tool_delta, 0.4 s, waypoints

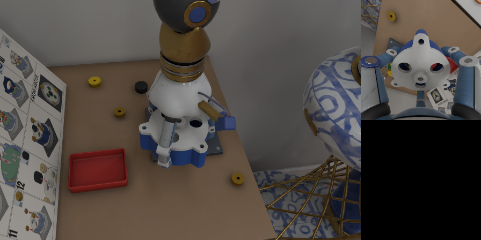R 17 432 341, 0 100 1, -98 1 -19, 91, tips 0 -54 147, 46 27 147, -46 26 146. Base. Camera 565, 4 75 66, 100 -5 0

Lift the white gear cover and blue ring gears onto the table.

R540514574499501500485t500516499i477488496m523488496 B500500500
